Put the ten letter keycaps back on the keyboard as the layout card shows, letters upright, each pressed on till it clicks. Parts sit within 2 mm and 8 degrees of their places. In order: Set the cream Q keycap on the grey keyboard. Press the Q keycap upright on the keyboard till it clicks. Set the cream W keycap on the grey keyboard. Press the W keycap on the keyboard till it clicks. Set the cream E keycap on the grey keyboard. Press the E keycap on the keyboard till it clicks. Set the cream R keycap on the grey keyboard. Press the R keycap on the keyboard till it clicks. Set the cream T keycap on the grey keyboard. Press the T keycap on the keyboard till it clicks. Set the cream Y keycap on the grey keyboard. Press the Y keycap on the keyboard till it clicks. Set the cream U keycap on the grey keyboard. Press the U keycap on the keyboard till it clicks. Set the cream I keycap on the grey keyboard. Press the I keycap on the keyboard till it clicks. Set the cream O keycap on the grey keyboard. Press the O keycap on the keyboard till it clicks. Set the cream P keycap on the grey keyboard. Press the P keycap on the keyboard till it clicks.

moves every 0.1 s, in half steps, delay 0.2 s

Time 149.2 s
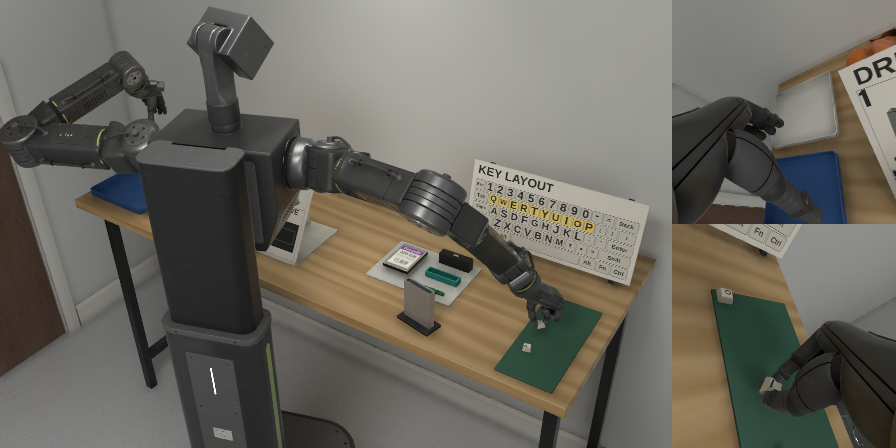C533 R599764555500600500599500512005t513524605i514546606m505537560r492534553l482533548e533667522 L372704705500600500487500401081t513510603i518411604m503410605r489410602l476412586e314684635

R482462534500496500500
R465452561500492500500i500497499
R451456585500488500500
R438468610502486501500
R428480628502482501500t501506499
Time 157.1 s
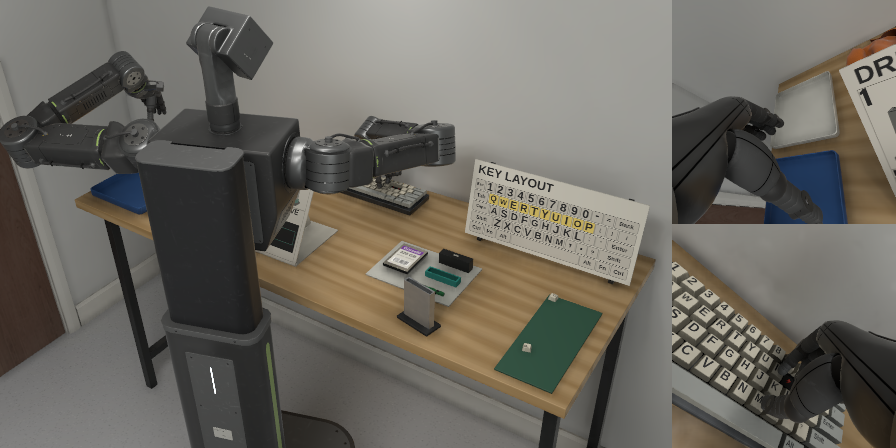C533 R523762707492599490562513578015t513519605i513557605m505537562r492534555l483533550e548694629 L372704705500600500487500401081t513510603i518411604m503410605r489410602l476412586e314684635

hold
R499510494i500504501
R499500494502500497500
R498488492510500492500i500504501e506490494
R503478478515502488500i500504501
R510470459516506487500
R524468430512512489500i500499500
R534474405507516493500e546474434
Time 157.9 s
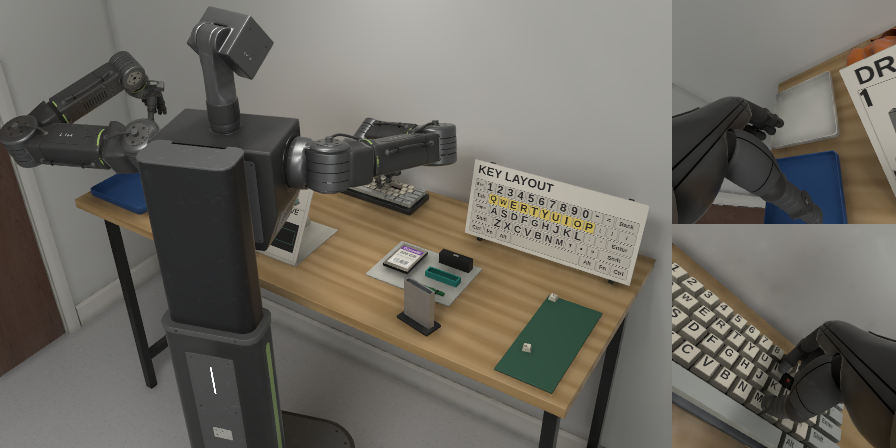C533 R523760706496600495563506578017t513519605i513561606m505537562r492534555l483533550e550692627 L372705706500600500487500401081t513510603i518411604m503410605r489410602l476412586e314684635

R546482382504522498500i500498500e550464420
R554490363501526498500e550456409
R557496351499528502500e548464395
R558500346497530501500e544480383
R560504346497530501500e538492369
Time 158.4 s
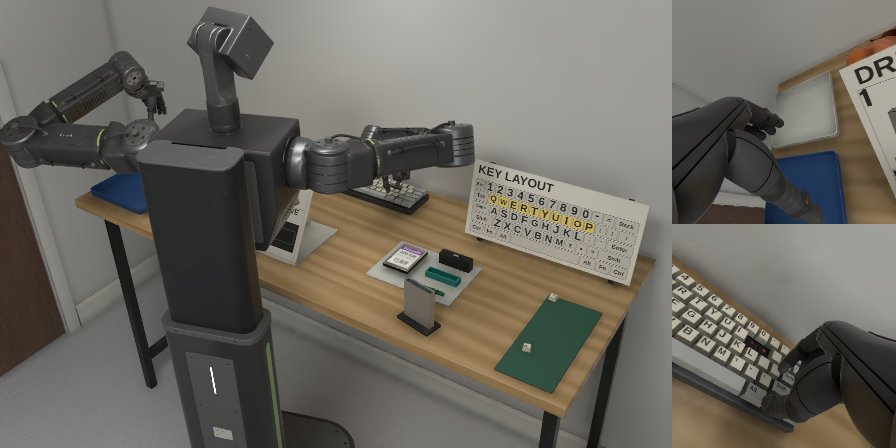C533 R531756687500600501572499570016t513519605i513560606m505537562r492534555l483533550e559686611 L372704706500600500487500401081t513510603i518411604m503410605r489410602l476412586e314684635

R565504346497530501500e529496361
R573502352497530501500e521492351
R579500354497530501500
R584500357500534500500
R586500358500536500500
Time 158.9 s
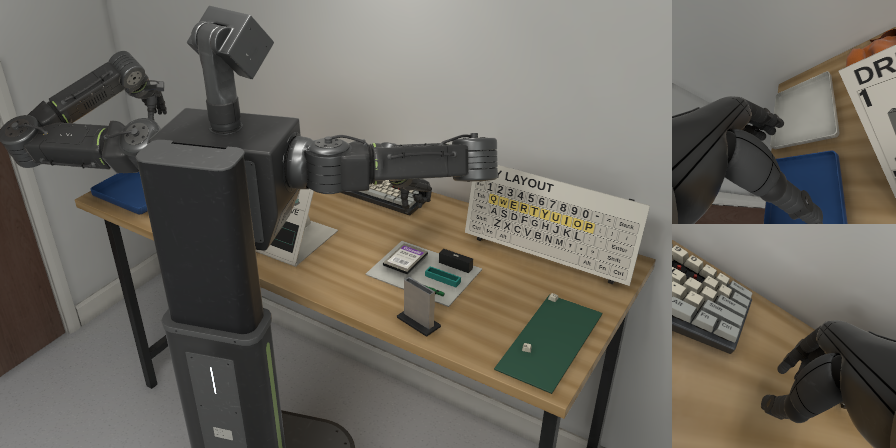C533 R542756661500600500583500556016t513519605i513559606m505537562r492534555l483533550e565685591 L372704705500600500487500401081t513510603i518411604m503410605r489410602l476412586e314684635

R588500359498542499500
R590500363498546499500
R595500366498552499500
R600502369498556499500
R608502372498562499500
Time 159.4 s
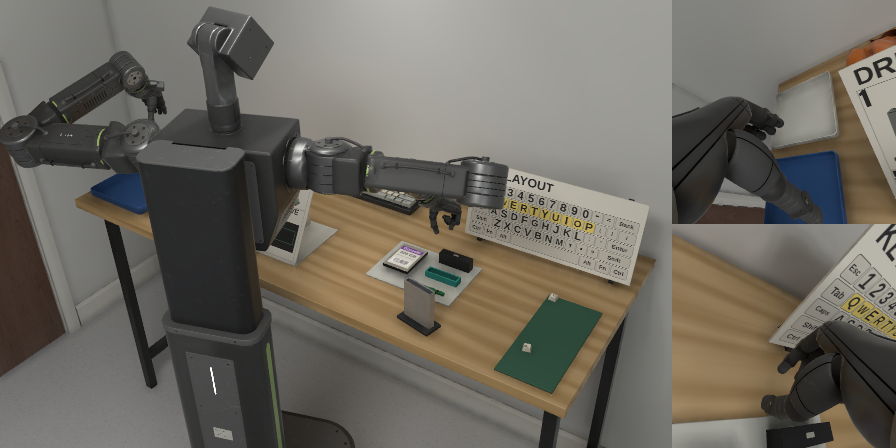C533 R560756632500600500595500532016t513519605i513559606m505537562r492534555l483533550e561682556 L372704705500600500487500401081t513510603i518411604m503410605r489410602l476412586e314684635

R611502374500564500500
R615498379500566500500
R617494383498568499500e476470463
R621492388498568499500e485472478
R622494391498568499500e494476491
